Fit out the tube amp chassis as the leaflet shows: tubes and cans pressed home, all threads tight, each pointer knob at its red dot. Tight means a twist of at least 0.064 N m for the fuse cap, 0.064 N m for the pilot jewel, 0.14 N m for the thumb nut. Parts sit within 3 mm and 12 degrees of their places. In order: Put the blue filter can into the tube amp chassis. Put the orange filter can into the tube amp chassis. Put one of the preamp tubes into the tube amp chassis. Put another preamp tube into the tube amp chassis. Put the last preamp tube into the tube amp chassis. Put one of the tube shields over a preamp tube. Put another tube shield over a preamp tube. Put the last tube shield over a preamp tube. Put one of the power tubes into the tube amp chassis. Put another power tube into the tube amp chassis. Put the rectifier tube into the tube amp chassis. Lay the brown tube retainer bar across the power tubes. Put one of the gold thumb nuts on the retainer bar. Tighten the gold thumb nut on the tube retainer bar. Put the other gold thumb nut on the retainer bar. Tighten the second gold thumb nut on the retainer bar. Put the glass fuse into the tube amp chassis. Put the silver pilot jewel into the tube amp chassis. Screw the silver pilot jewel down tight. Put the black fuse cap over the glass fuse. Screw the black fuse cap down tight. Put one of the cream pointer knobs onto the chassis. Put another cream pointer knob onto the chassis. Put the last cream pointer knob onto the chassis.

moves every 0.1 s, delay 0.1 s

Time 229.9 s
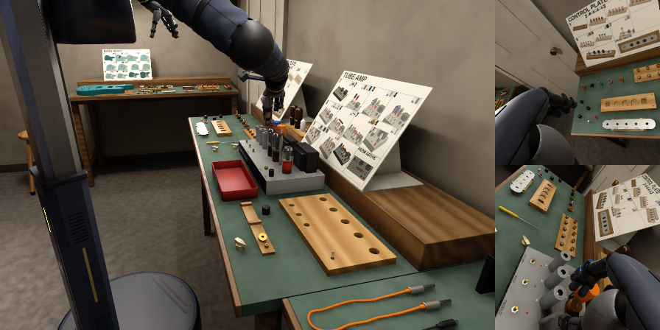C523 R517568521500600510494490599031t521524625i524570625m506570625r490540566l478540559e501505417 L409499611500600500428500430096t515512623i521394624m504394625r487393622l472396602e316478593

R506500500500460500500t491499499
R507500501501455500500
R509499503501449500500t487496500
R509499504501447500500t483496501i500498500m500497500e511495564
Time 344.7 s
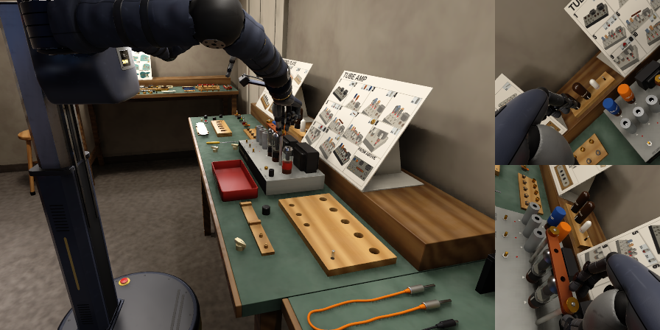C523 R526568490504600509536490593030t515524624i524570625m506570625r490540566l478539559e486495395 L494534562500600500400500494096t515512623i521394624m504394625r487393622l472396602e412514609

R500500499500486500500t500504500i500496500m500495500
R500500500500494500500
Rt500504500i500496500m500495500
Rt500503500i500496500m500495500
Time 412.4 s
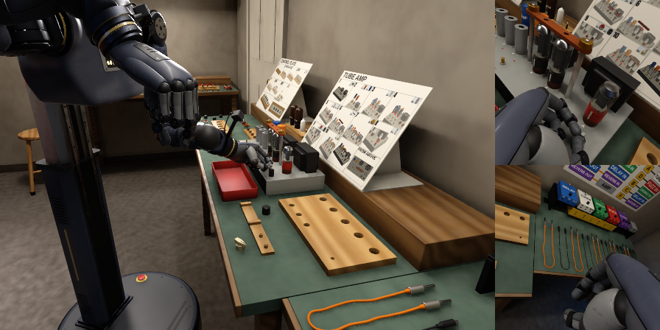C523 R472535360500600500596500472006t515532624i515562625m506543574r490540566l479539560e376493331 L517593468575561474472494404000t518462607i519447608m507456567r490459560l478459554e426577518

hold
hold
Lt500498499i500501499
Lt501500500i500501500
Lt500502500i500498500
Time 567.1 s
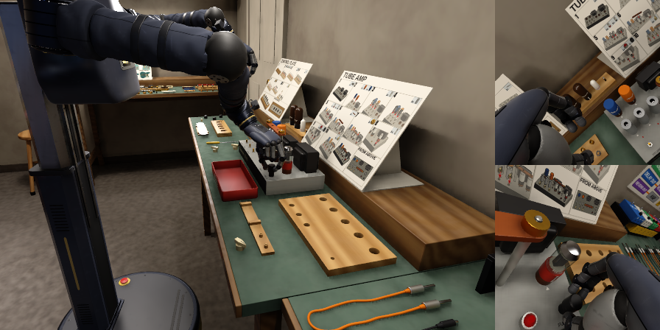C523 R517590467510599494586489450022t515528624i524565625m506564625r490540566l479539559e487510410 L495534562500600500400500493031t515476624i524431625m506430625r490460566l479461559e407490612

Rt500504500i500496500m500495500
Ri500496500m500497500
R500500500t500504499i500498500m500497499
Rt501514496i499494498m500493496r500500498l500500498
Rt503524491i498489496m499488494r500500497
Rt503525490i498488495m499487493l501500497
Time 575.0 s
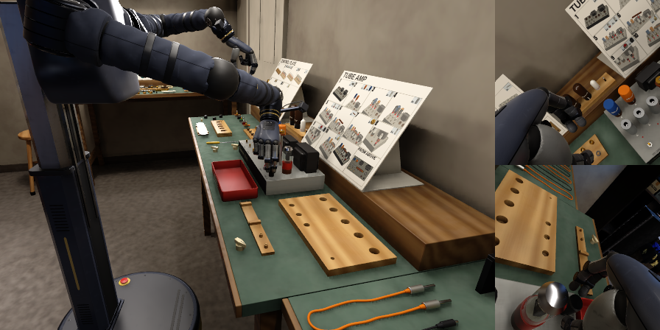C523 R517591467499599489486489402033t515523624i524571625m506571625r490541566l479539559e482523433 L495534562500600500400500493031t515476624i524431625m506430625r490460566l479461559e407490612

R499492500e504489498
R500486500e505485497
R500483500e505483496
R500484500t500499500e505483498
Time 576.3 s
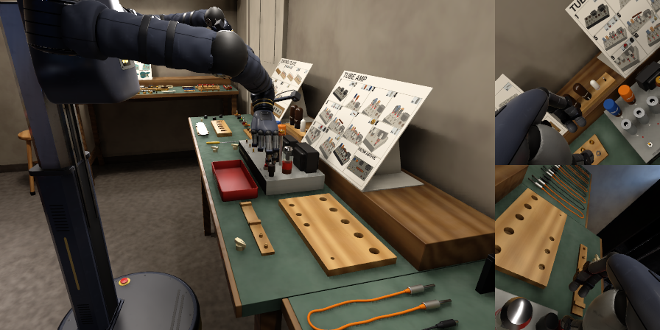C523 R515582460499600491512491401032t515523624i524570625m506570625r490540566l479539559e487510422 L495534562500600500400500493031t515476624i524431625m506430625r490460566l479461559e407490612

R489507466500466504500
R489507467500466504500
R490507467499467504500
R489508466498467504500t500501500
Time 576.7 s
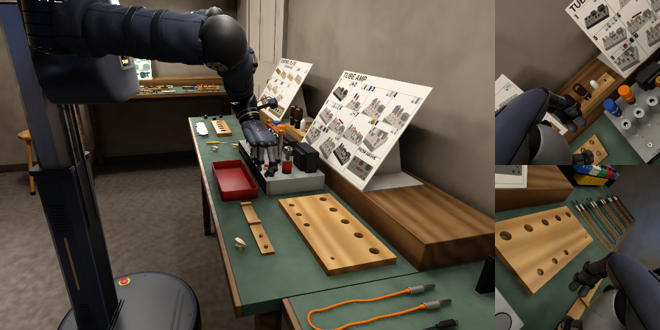C523 R510585445498599490559493420032t515523624i524570625m506570625r490540566l479539559e487503402 L495534562500600500400500493031t515476624i524431625m506430625r490460566l479461559e407490612

R489508466498466504500
R489508466498466503500e480493449
R488508467498466503500e471504442
R488508467497467503500e463511440
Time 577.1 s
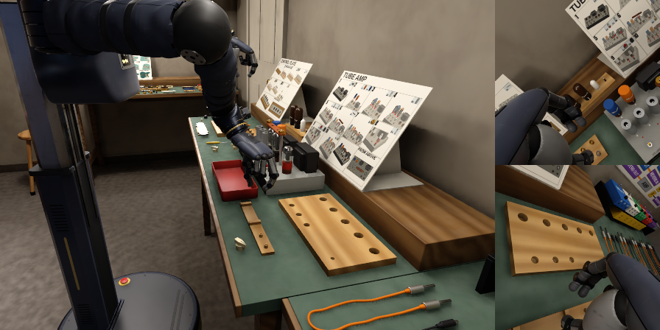C523 R506589431499599486591495459031t515524624i524570625m506570625r490540566l479539559e481499383 L495534562500600499400500493031t515476624i524431625m506430625r490460566l479461559e407490612

R488508466497467502500e454512440
R489508466497466501500e446510442
R488507466497466501500e440508448
R487507466496466501500e439502455
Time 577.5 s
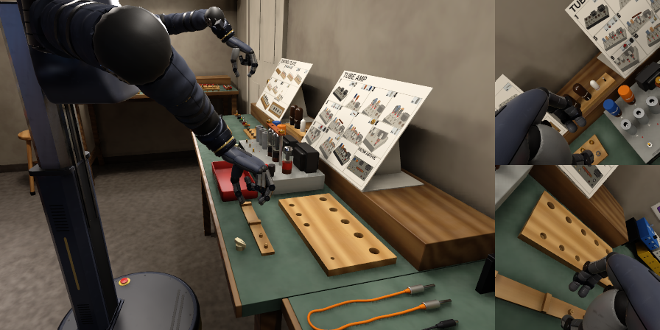C523 R501592416504598482600497508031t515524624i524570625m506570625r490540566l479539559e463503357 L495534562500600500400500493031t515476624i524431625m506430625r490460566l479461559e407490612

R488507465496466500500e441497464
R489509466497466499500e445495472
R490510467497468499500e454493480
R492514476498477499500e474496490
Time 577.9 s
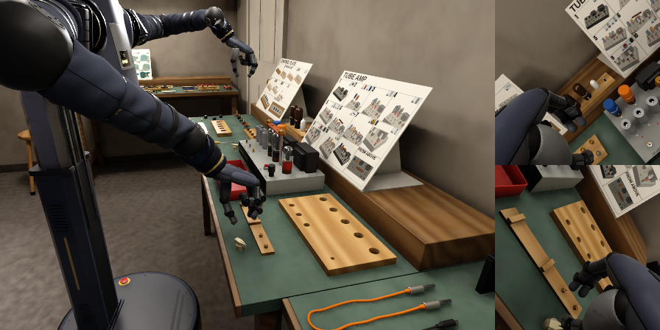C523 R496596402514597480583499555031t515524624i524570625m506570625r490540566l479539559e438503341 L494534562500600500400500493031t515476624i524431625m506430625r490460566l479461559e407491612

R496517486499487500500e493501498
R499513495
R500505499500499500500
hold
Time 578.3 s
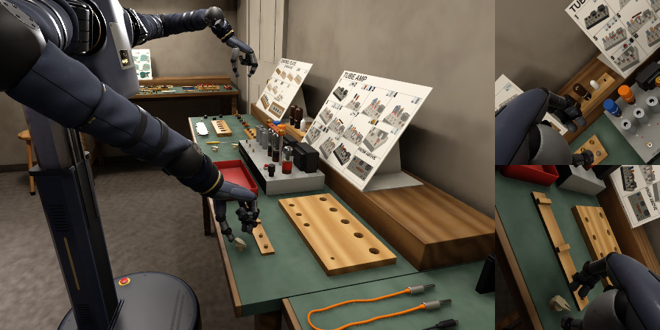C523 R495601397518597482572500569031t515524624i524570625m506570625r490540566l479539559e432503339 L495534562500600500400500493031t515476624i524431625m506430625r490460566l479461559e407490612

R500499500500500500500
hold
R500500500
R500502500
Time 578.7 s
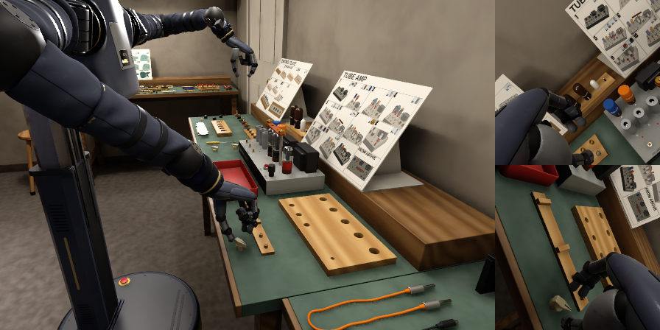C523 R494601396518597482572500569031t515524624i524570625m506570625r490540566l479539559e432503339 L494534562500600500400500493031t515476624i524431625m506430625r490460566l479461559e407490612

R500508500
R500515501
R500518501
R501517500
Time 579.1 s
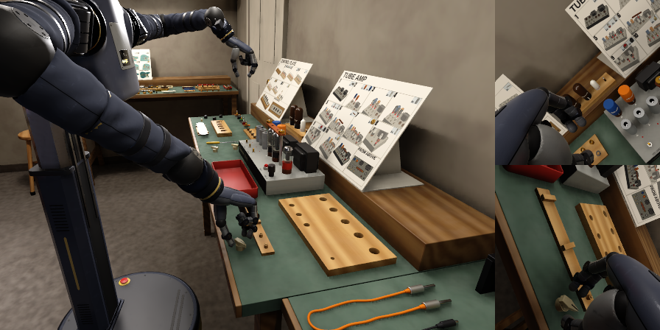C523 R494605397518597481572500569031t515524624i524570625m506570625r490540566l479539559e434504340 L494534562500600500400500493031t515476624i524431625m506430625r490460566l479461559e407490612

R500511500
hold
hold
Rt500503500i500497500m500497500
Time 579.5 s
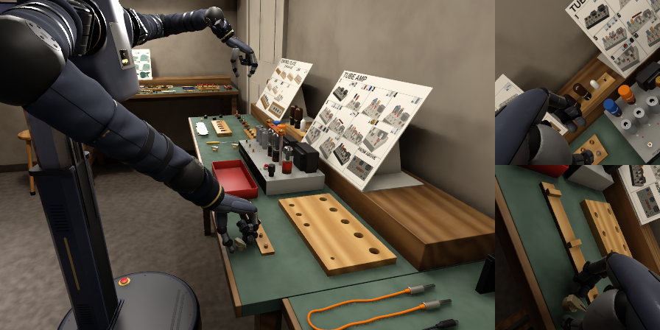C523 R495608397518597482572499569031t515524624i523569625m506570625r490540566l479539559e435507341 L494534562500600500400500493031t515476624i524431625m506430625r490460566l479461559e407490612

Rt500504500i500496500m500496500
Rt500504500m500496500
Rt500504500i500495500m500496500
Rt500503500i500495500m500496500
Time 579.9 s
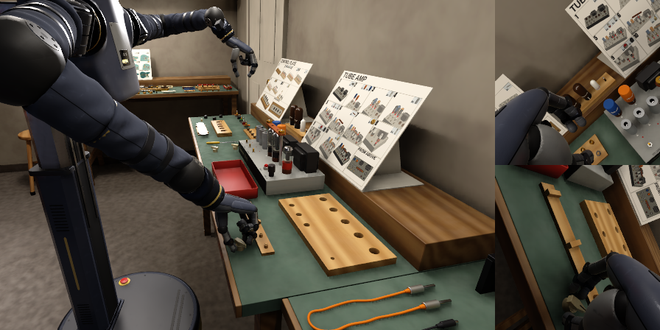C523 R495608397518597482572499569024t515528624i523567625m506566625r490540566l479539559e435507341 L495534562500600500400500493031t515476624i524431625m506430625r490460566l479461559e407490612

Rt500503500i500495500m500496500
Rt500503500i500494500m501496500
Rt500503500i500494499m501496500
Rt500504500i500493499m500496500
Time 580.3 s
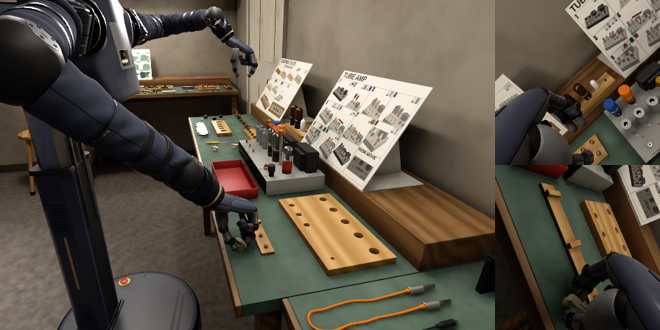C523 R495608397518597482572499569017t515531624i523563626m506562625r490540566l479539559e435507341 L494534562500600500400500493031t515476624i524431625m506430625r490460566l479461559e407490612

Rt500499500i500494500m500501500
Rt500504499i500498499m500499499
Rt500509497i499497498m500497498r500500498l500501499
Rt501515496i499495498m499494498r500500497l500500497
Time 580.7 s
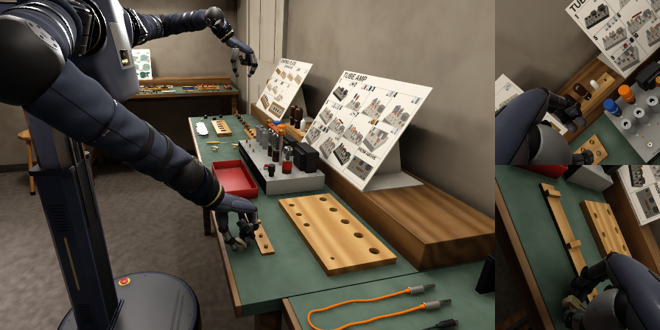C523 R495608397518597482572499569015t515531624i524561626m507561625r490540566l479539559e435507341 L494534562500600500400500493031t515476624i524431625m506430625r490460566l479461559e407490612

Rt501513496i499494498l501500497
Ri499493498r500500497l501501497
Rt502511497r500500497l501501498
Rl500500498
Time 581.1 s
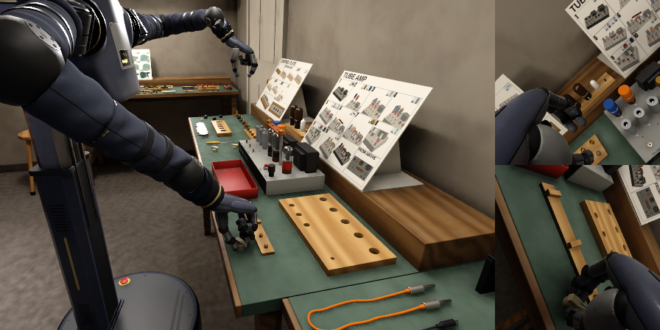C523 R495608397518597482572499569012t515533624i524561625m506560625r490540562l479540556e435507341 L494534562500600500400500493031t515476624i524431625m506430625r490460566l479461559e407490612

Rr500500497l500500498
hold
R499501499r500501497l500501498
R499494499
R500488499
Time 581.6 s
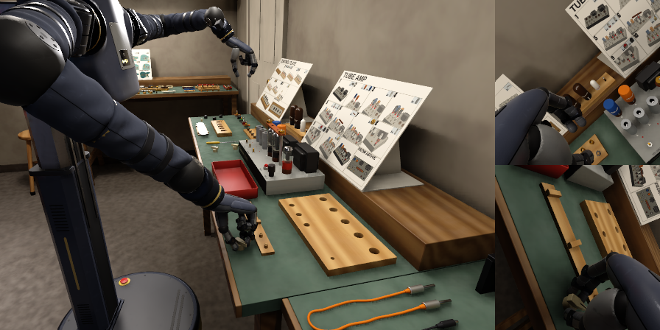C523 R495608397518597482572499569012t515533624i524561625m506560625r490540559l479540553e435507341 L495534562500600500400500493031t515476624i524431625m506430625r490460566l479461559e407490612

R500489500t501507498i499495499m501497499r500501498l500501499
hold
Rr499501499l500501499
Rt500507498r499502499
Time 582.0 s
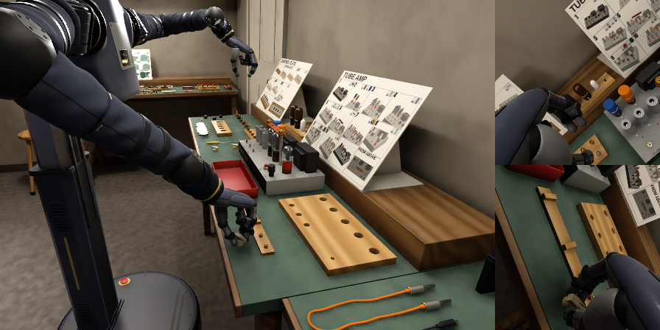C523 R494605397518597482572500569013t516533624i524561626m506560625r490541556l478541552e434505340 L494534562500600500400500493031t515476624i524431625m506430625r490460566l479461559e407490612

R501499503500499500500
R502496519500495500500
R503492538500491500500
R504490549500489500500e532501514
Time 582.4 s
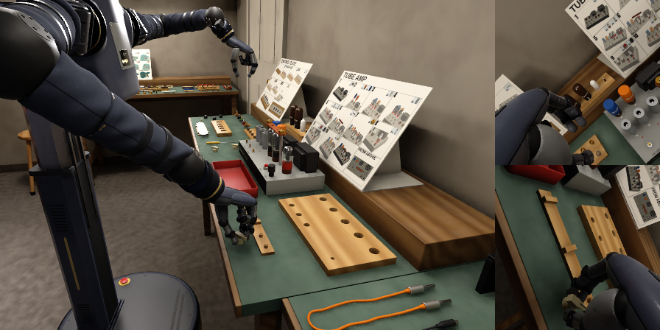C523 R495604400519597482570500571013t515532624i524561626m507560625r490543556l478542551e436505340 L495533562500600500400500493031t515476624i524431625m506430625r490460566l479461559e407490612

R504490552500488500500
R504490552500487500500
R503490552500487500500
R504489553500487500500e540496528
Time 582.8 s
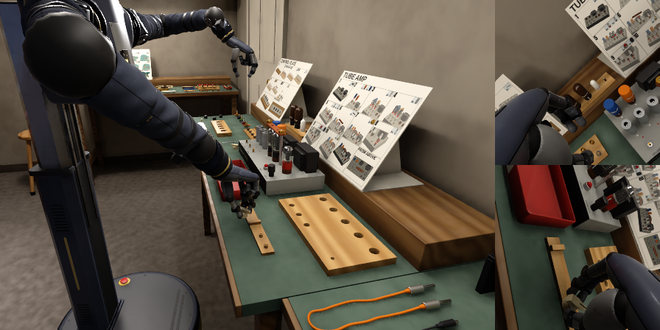C523 R497600422521597486557500582013t515532624i524561626m507560625r490543556l478542551e450506348 L495534562500600500400500493031t515476624i524431625m506430625r490460566l479461559e407490612

R505490553500487500500
R506489552500487500500
R505488552500487500500
R504488552500487500500
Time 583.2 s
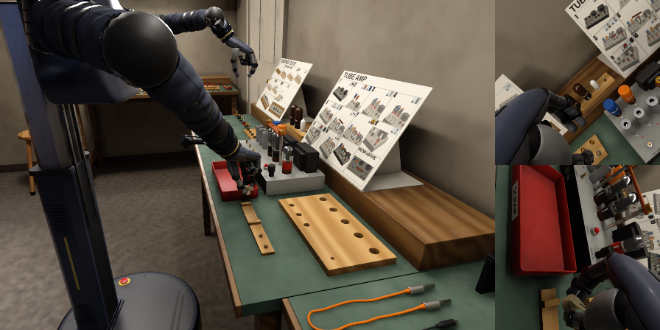C523 R498596444524597490540500592013t515532624i524561626m507560625r490543556l478542551e466504361 L495534562500600500400500493031t515476624i524431625m506430625r490460566l479461559e407490612

R503489553500487500500e532487544
R503489553501487500500e529485547
R503489552501487500500e526482550
R504489552500487500500e522480553
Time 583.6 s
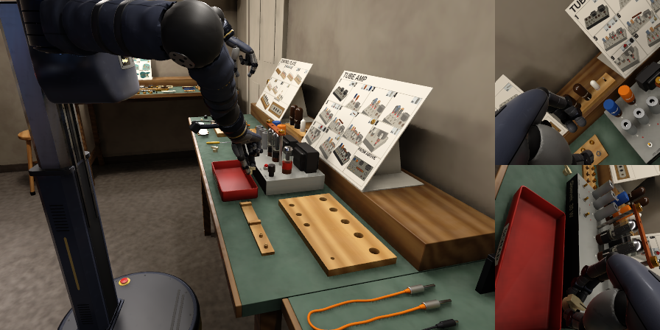C523 R500591467525597494521500598013t515532624i524561626m507560625r490543556l478542551e480499380 L495533562500600500400500493031t515476624i524431625m506430625r490460566l479461559e407490612

R504488552500487500500e517479554
R504488552500487500500t502509498i499495498m499496498e513476558 Le500498499
R504490552500488500500t502510497i499494498
R505488553501488500500m500495498
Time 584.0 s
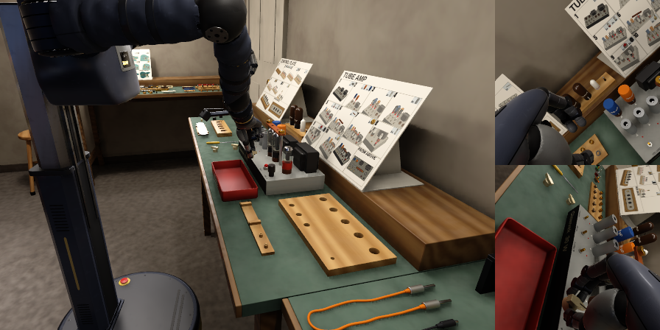C523 R501587490525597499502501600013t515532624i523561626m506560625r490543556l478542551e488490404 L495534562500600500400500493031t515476624i524431625m506430625r490460566l479461559e407491612

R503491551501487500500t501512497i499493498m500495498
R504493545500489499500
R503498538500491499500t501507498i499495498m500498499e482484563
R502505530500492500500e489504540
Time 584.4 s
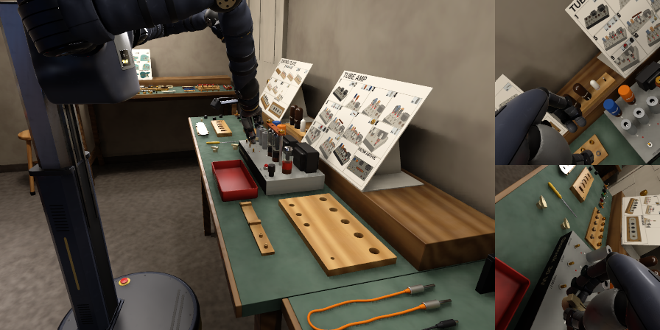C523 R503583512526597504484500599012t516533624i524561626m506559625r490543556l478542551e484476436 L495534562500600500400500493031t515476624i524431625m506430625r490460566l479461559e407490612

R501514518t501508498i499494498m500497499e499519517
R501519507501498500500t501510497
R501512501
Rt501507498i499495499m500498499
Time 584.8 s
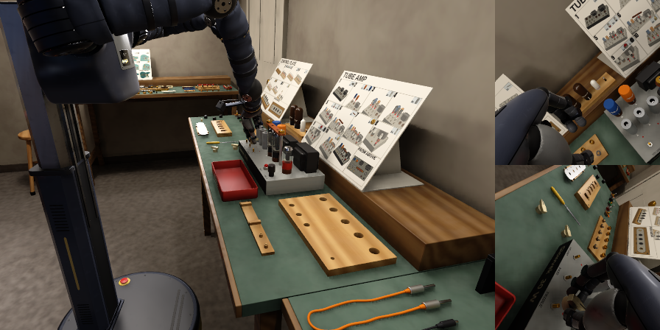C523 R504588521525597506476500597012t516533624i524561625m506559625r490543556l478542551e482480447 L495534562500600500400500493031t515476624i524431625m506430625r490460566l479461559e407490612

R499500500
Ri499494498
R500501500m500497499
R501505499500499500500
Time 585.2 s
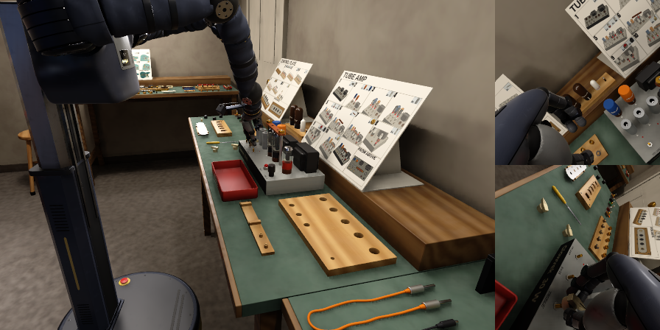C523 R504589521525597506476500597012t516533624i524561626m506559625r490543556l478542551e482482446 L494534562500600500400500493031t515476624i524431625m506430625r490460566l479461559e407490612

R500508498
R500508499500499500500
R500506499
R499507499t501507498m500497499
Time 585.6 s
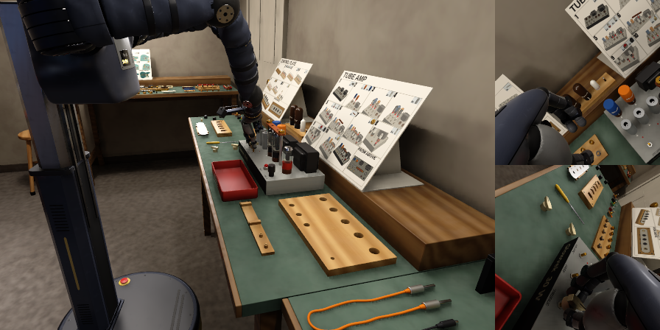C523 R504591520525597507475500597011t516533624i524560625m506559625r490543556l478542551e483484446 L495534562500600500400500493031t515476624i524431625m506430625r490460566l479461559e407490612

R499509499t501508498i499495499e502510499
Rt501511497m500496498e501506498
Rt502512497i498493498m500495498
hold
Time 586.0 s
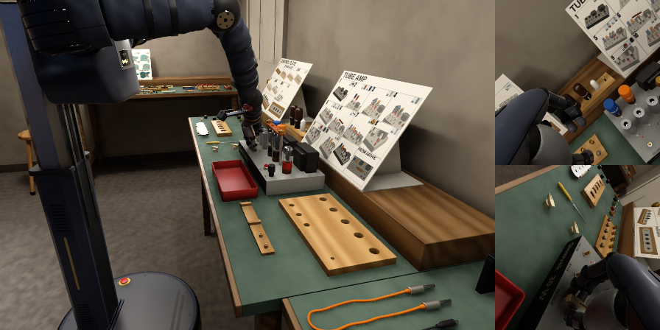C523 R504594520525597507475500597012t515532624i524560626m506559625r490543556l478542551e483487446 L495534562500600500400500493031t515476624i524431625m506430625r490460566l479461559e407490612

hold
R500506499t502514495i499491497m499493497
R500510499t502518493i498489496m499491496
R500508499t502519493e501508500
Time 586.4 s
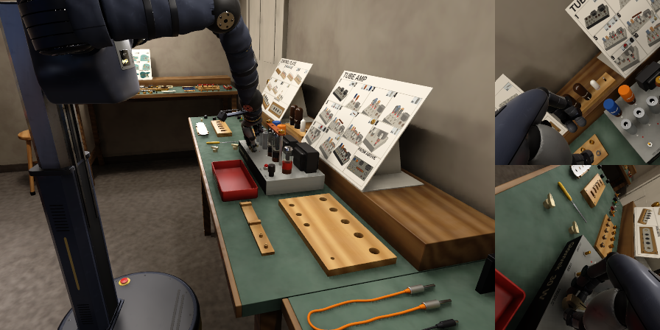C523 R504594520525597507475500597012t515533624i523560625m506559625r490543556l478542551e483488446 L494534562500600500400500493031t515476624i524431625m506430625r490460566l479461559e407490612

Re501506499
R500506499t503519494
hold
hold
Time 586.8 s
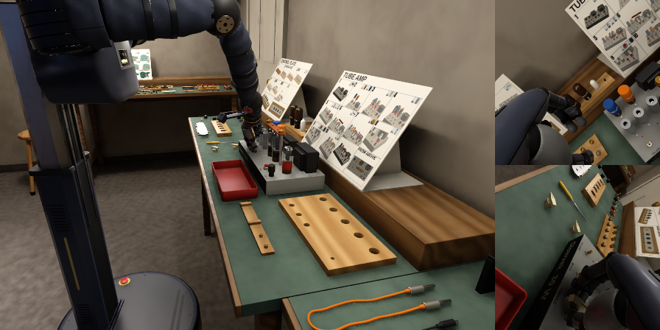C523 R504595520525596507475499597011t515533624i523560625m505558624r490543556l478542551e484489445 L494534562500600500400500493031t515476624i524431625m506430625r490460566l479461559e407490612

R500503499
R500500499t503514496i499493498m500494498
R500500499t501505499i500497499m500498499
Rt500499500i500501500m500501500
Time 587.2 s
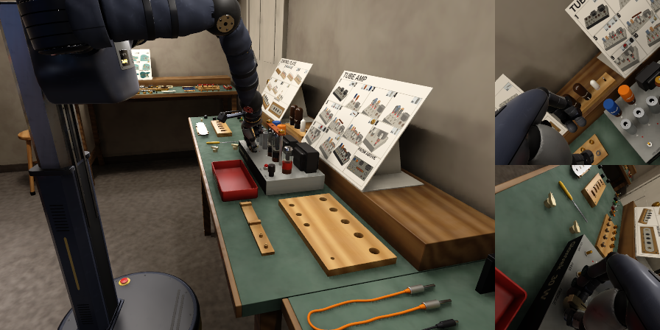C523 R504595520525597507475500597011t515533624i523560625m505558625r490543556l478542551e484488445 L494534562500600500400500493031t515476624i524431625m506430625r490460566l479461559e407490612

R500501499499500500500t499498500i500502500m500502500
Rt500497500i499503500m500503500
Rt500496500i499504500m500504500
R500500500t500494500i500507500m500509500r500498504l501498502
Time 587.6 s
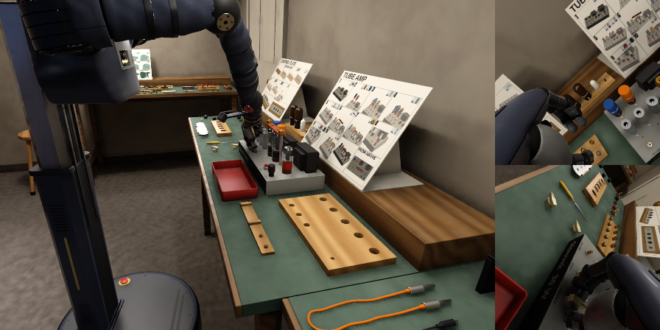C523 R504595520525597506475500597016t515530624i523563625m505561625r490543556l478542551e483488446 L495534562500600500400500493031t515476624i524431625m506430625r490460566l479461559e407490612

Ri501507500m501508500l501497503
Ri501507500m501505500r500498507l500499504
Rr500500504l500499503
R500498500i501501500r500500503
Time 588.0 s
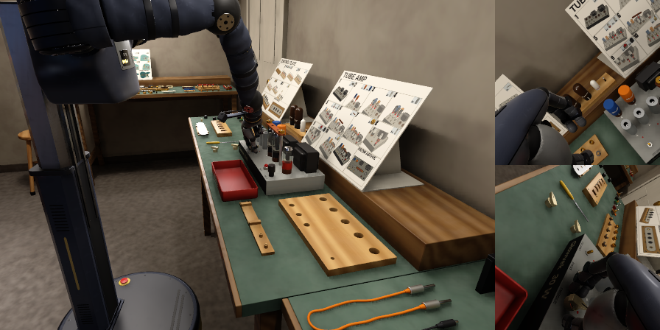C523 R504595520525597506475500597030t515525624i523570625m506569625r490541560l479539554e483488446 L495534562500600500400500493031t515476624i524431625m506430625r490460566l479461559e407490612

R500491500i500498500r500500502l500500502e501494494
R500484500r500500502l500500502
R500482500r500500502
R499483500r500500502l500500502
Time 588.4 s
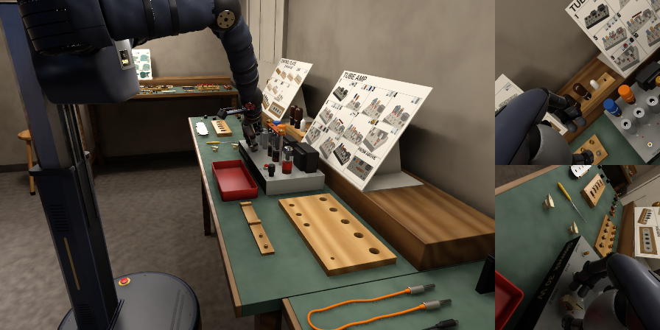C523 R504591520525597506475500597030t515524624i524570625m506570625r490541564l478539557e483485445 L495534562500600500400500493031t515476624i524431625m506430625r490460566l479461559e407490612

R499490500
Rr500499501l501500502
hold
R501500500
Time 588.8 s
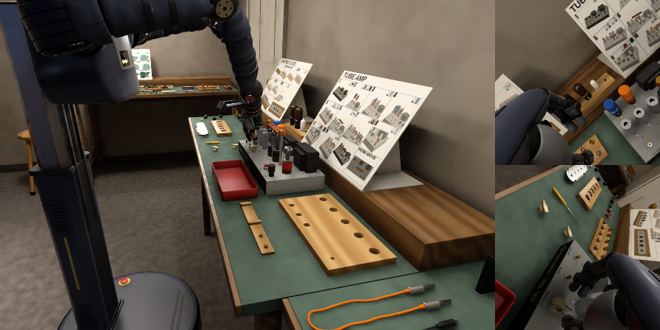C523 R504587520525597506475500597030t515524624i523570625m506570625r490541566l478539559e483481445 L494534562500600500400500493031t515476624i524431625m506430625r490460566l479461559e407490612

R500498496500501500500 L499501500501499500500
R500491479500508501500 L497504501503492501500
R501483461500516502500 L494509502505484501500
R501479450500520503500 L491513502508476502500
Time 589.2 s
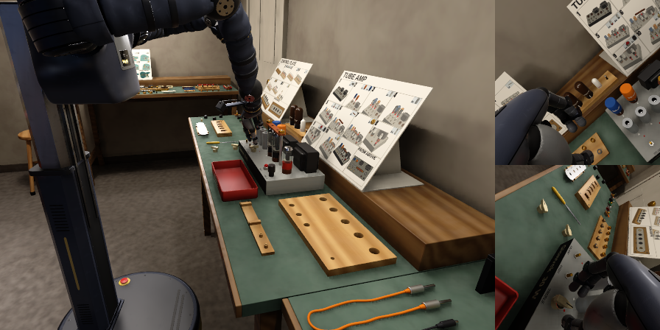C523 R504585517525597505479501598030t515524624i523570625m506570625r490540566l479539560e484479441 L494535563500600501401500489031t515476624i524431625m506430625r490460566l479461559e408490611

R501478447500521504500 L490517503510471503500
R501477447500522504500e497476452 L490522504510469504500
R501478448500522503500 L491528506509469505500
R501478449500522503500e491483448 L492535507508472506500
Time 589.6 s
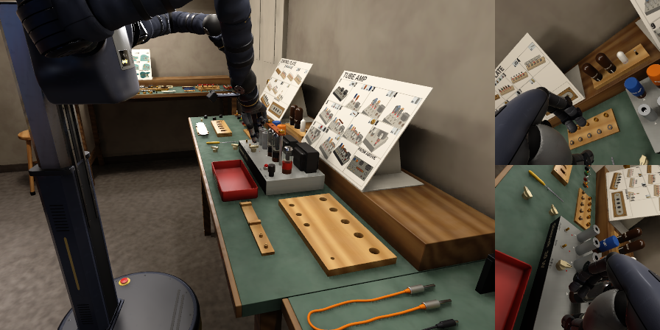C523 R504576495521598498511500599030t515524624i523570625m506570625r490540566l479539560e485469420 L490542564493599512413500451031t515476624i524431625m506430625r490460566l479461559e420486609

R500478449501522504500 L493542505506477505500
R500478447501522504500e483487447 L495544502504486503500e528507487
R500479447501522503500e479493444 L497544501502493502500e521510491
R500478447501521503500e475501440 L498543500e516513493
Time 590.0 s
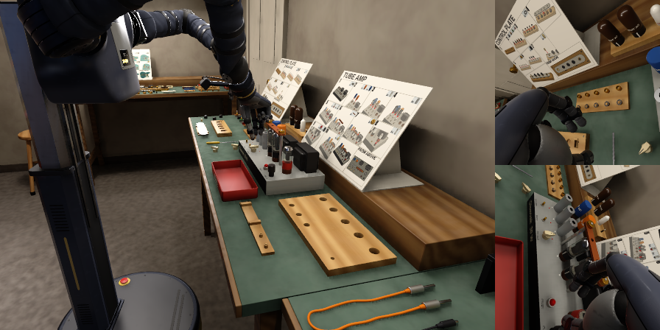C523 R505566473514599494542499591030t515524624i523570625m506570625r490540566l479539560e479463396 L487559567481597516434500425031t515476624i524431625m506430625r490460566l479461559e435486603

R500478448501521503500e470508438 L499543500e514516494
R501478448501522503500e466513440 L500543500e512520494
R502479447501522503500e462519443 L500543500e509526495
R502478446502522502500e457524446 L500543500
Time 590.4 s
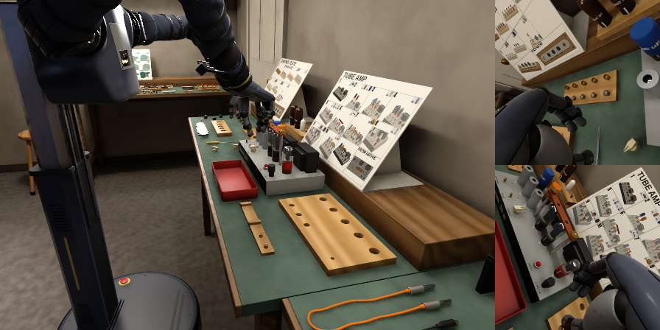C523 R504557450508599493569499573030t515524624i523569625m506570625r490540566l479539560e467467369 L486577567480597517435500424031t515476624i524431625m506430625r490460566l479461559e441493600

R501478446502522502500e454529451 L500542500
R501478446502522502500e453531458 L500539500
R501478446502522502500e455527468 L501533499
R502477445502522502500e456519475 L501520500
